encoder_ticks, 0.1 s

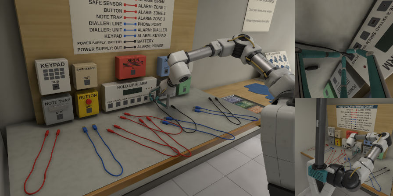R joints 132 23 -113 99 -109 72 -89, 725 -46 34, 66 -13 -74, 73 -14 67, 23, tips 0 -19 167, 15 9 199, -15 8 199. Torso joints 176. Base. Camera -26 717 495, 67 -63 -39, -67 -74 5
3548,2311,759,3175,803,2867,1039,23,0,-19,167,15,9,199,-15,8,199,176,0,0,2048

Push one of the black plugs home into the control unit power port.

3548,2310,759,3176,802,2867,1041,22,0,-19,167,15,9,199,-14,8,199,176,0,0,2048
